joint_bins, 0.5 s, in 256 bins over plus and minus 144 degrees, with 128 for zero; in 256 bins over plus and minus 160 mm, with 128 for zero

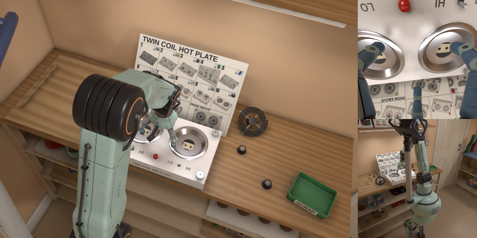R joints 0 8 122 10 33 -65, 413 20 109, 15 9 -98, 53 83 16, 120, tips 0 -68 146, 59 34 146, -58 34 147. Torso joints 275. Base. Camera -177 -218 1030, 57 17 -80, 35 -94 5

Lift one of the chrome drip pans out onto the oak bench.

111 136 117 118 137 128 215 128 128 128 128 128 128 128 128 128 128 128 128 128
